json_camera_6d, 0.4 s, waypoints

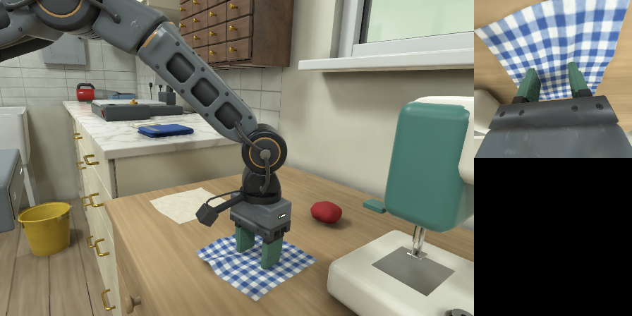R 37 165 492, -2 96 26, -67 -21 71, 50. Camera 1080, 2 -96 -26
{"arm": {"position": [0.037, 0.165, 0.492], "rotation": [-0.742, 0.159, -0.651, -0.670, -0.209, 0.713], "gripper": 0.050}}

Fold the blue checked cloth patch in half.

{"arm": {"position": [0.037, 0.170, 0.494], "rotation": [-0.743, 0.163, -0.649, -0.669, -0.216, 0.711], "gripper": 0.039}}
